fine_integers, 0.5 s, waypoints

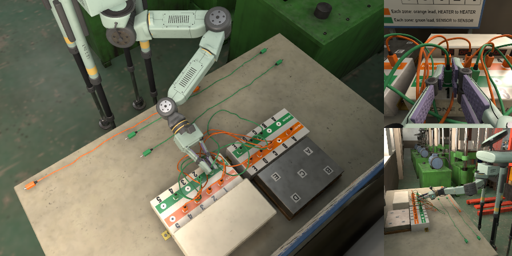R 828 -47 89, 98 0 -21, 0 -100 0, 13. Base. Camera 1114 -344 1009, -41 32 -86, 60 80 1
82815,-4728,8880,24435,48,19700,1304,0,0,0

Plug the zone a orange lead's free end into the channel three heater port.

82715,-4756,9077,24407,19,19778,2804,-35,27,4
